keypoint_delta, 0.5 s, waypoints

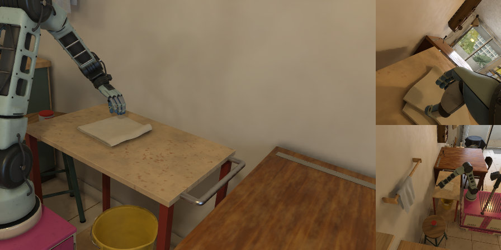R -250 457 1189, 18 98 -11, 81 -21 -54, 50, tips 12 8 105, 18 71 106, 4 70 105, -11 71 102, -23 72 92. Camera 1304, 4 38 92, 100 -10 0

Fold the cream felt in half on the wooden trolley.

R495519510502502498508497493t500500500i500500500m500500500r500501500l500501500
